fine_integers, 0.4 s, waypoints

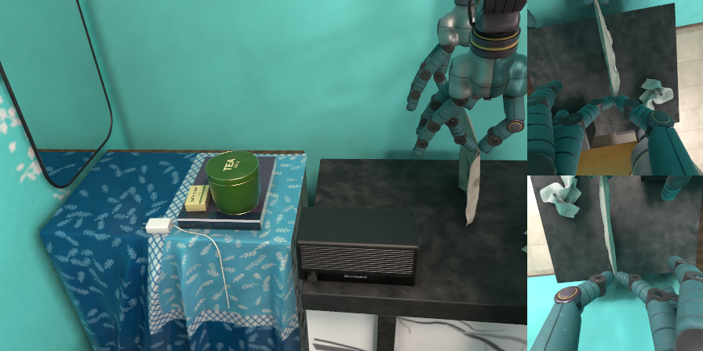R 194 -770 1179, 0 16 -99, 99 -10 -2, 0, tips 0 -15 232, 37 124 232, 0 12 234, -37 125 232. L 192 -557 1180, -5 -18 -98, -98 18 2, 0, tips 0 15 233, 37 -124 232, 0 -12 236, -37 -124 233. Camera 445 443 1770, 20 -81 -56, -98 -17 -10
19387,-77011,117936,-22390,-20214,-1647,0,0,-1545,23156,3685,12421,23213,0,1173,23429,-3685,12453,23202,19199,-55682,118009,19163,-22853,1504,0,0,1534,23343,3685,-12367,23247,0,-1224,23597,-3685,-12431,23272

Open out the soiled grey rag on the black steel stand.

25651,-77132,111973,-22389,-20244,-1615,25,0,79,22463,3685,12460,23162,0,-1212,22256,-3685,12460,23162,25525,-55779,112056,19165,-22799,1535,0,0,-66,22641,3685,-12468,23247,0,1078,22548,-3685,-12431,23171
